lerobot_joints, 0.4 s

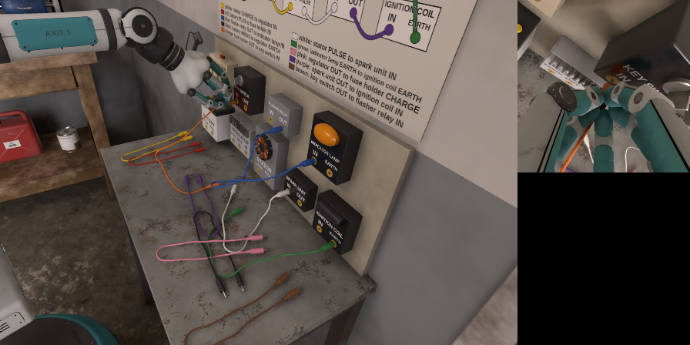R joints 6 6 86 -17 44 121, 709 -115 215, 67 -27 -69, -45 -89 -9, 9, tips 0 -12 147, 11 -4 147, 7 10 147, -7 10 147, -12 -3 147. Torso joints 347. Base. Camera 216 -711 553, 59 55 -59, 71 -70 5
{"j1.pos": 5.7, "j2.pos": 6.2, "j3.pos": 85.5, "j4.pos": -17.0, "j5.pos": 44.2, "j6.pos": 120.8, "grip.pos": 6, "thumb_x.pos": 0.0, "thumb_y.pos": -12.3, "thumb_z.pos": 146.8, "index_x.pos": 11.4, "index_y.pos": -3.7, "index_z.pos": 147.3, "middle_x.pos": 7.4, "middle_y.pos": 10.3, "middle_z.pos": 147.1, "ring_x.pos": -7.4, "ring_y.pos": 10.0, "ring_z.pos": 147.0, "little_x.pos": -11.7, "little_y.pos": -3.5, "little_z.pos": 147.0, "t1.pos": 347.4, "forward.pos": 0.0, "left.pos": 0.0, "turn_left.pos": 0.0}

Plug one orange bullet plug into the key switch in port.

{"j1.pos": 5.9, "j2.pos": 7.1, "j3.pos": 84.8, "j4.pos": -16.9, "j5.pos": 43.7, "j6.pos": 120.6, "grip.pos": 5, "thumb_x.pos": 0.0, "thumb_y.pos": -11.2, "thumb_z.pos": 147.1, "index_x.pos": 10.7, "index_y.pos": -3.2, "index_z.pos": 147.0, "middle_x.pos": 6.7, "middle_y.pos": 9.4, "middle_z.pos": 146.6, "ring_x.pos": -7.9, "ring_y.pos": -9.3, "ring_z.pos": 137.1, "little_x.pos": 0.3, "little_y.pos": 12.5, "little_z.pos": 136.0, "t1.pos": 347.4, "forward.pos": 0.0, "left.pos": 0.0, "turn_left.pos": 0.0}
